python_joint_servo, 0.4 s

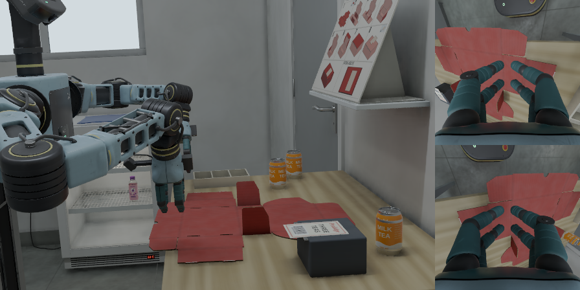R joints 55 67 -55 130 91 -80 -29, 375 -154 107, 3 39 -92, 4 92 39, 9, tips 18 -13 131, 19 13 131, -19 13 131, -19 -14 131. L joints 77 74 -78 124 -78 74 136, 391 193 108, 0 -39 -92, 4 92 -39, 10, tips 19 13 131, 19 -13 131, -19 -13 131, -19 13 131. Torso joints 655. Base. Camera 429 -1242 433, 5 98 -18, 100 -6 -5
right.servo_j([0.953, 1.169, -0.954, 2.271, 1.597, -1.390, -0.513])
right.gripper.move(0.009)
right.move_thumb(0.018, -0.013, 0.131)
right.move_index(0.019, 0.013, 0.131)
right.move_middle(-0.019, 0.013, 0.131)
right.move_ring(-0.019, -0.014, 0.131)
left.servo_j([1.336, 1.290, -1.357, 2.166, -1.369, 1.295, 2.366])
left.gripper.move(0.010)
left.move_thumb(0.019, 0.013, 0.131)
left.move_index(0.019, -0.013, 0.131)
left.move_middle(-0.019, -0.013, 0.131)
left.move_ring(-0.019, 0.013, 0.131)
torso.move(0.655)
base.move(0.000, 0.000, 0.000)

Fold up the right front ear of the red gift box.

right.servo_j([0.913, 1.270, -0.939, 2.362, 1.625, -1.360, -0.509])
right.move_index(0.019, 0.013, 0.132)
right.move_middle(-0.019, 0.013, 0.132)
right.move_ring(-0.019, -0.014, 0.132)
left.servo_j([1.316, 1.381, -1.357, 2.246, -1.363, 1.292, 2.349])
